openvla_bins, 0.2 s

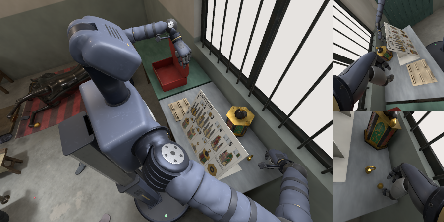R 519 265 814, 14 59 79, 22 -80 56, 19, tips 15 23 124, 15 71 125, 7 44 74, -10 40 66, -21 39 60. L 98 -274 951, 17 63 75, -50 -60 62, 7, tips 16 -31 125, 16 -62 126, 7 -44 74, -10 -40 66, -21 -39 59. Base. Camera 1733, -14 -59 -79

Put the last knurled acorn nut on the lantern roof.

128 128 128 128 128 128 97 128 116 130 129 141 130 127 134 146 128 128 128 128 128 128 128 128 128 128 128 128 17 128 128 128 128 128 128 128 128 128 128 128 128 128 128 128 128 128 128
